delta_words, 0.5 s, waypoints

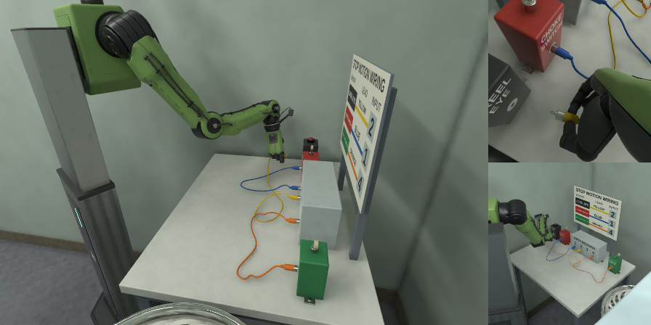R 155 499 1034, 30 85 44, -10 49 -87, 1, tips 17 34 106, 19 57 108, 6 44 63, -10 43 56. Base. Camera 1406, -1 45 89, 100 2 0

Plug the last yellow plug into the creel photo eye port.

R right 15 down 9 away 18 tipaway 3 cw 6 tipright 1 close 1t502510495i502489494m500500500r500499500
